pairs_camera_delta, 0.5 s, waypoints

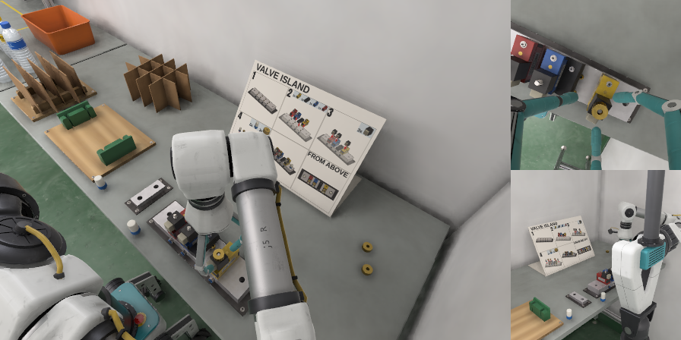R -84 176 623, -2 65 76, 70 55 -46, 59, tips 0 -36 200, 31 18 199, -31 18 199. Base. Camera 696, 2 -66 -75

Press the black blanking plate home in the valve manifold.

position x=+1 y=-18 z=-15 rotation rx=-0.1 ry=-6.3 rz=-7.5 grip=+1 thumb thumb_x=+0 thumb_y=+0 thumb_z=+0 index index_x=+0 index_y=+0 index_z=+0 middle middle_x=+0 middle_y=+0 middle_z=+0 | base forward=+0 left=+0 turn_left=+0.0
